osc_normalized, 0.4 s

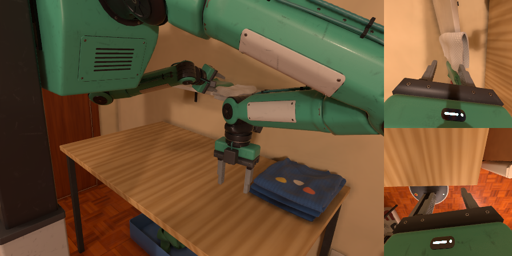R 314 -276 222, 1 -1 -100, 17 -99 1, 66. L 685 88 418, 96 -1 -27, -25 39 -89, 55. Base. Camera -223 -611 584, 69 65 -32, 69 -72 4

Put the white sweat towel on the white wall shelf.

[0.000, 0.000, 0.000, 0.000, 0.000, 0.000, -0.20, -0.063, 0.009, -0.186, -0.417, -0.183, 0.083, -0.01, 0.000, 0.000, 0.000]
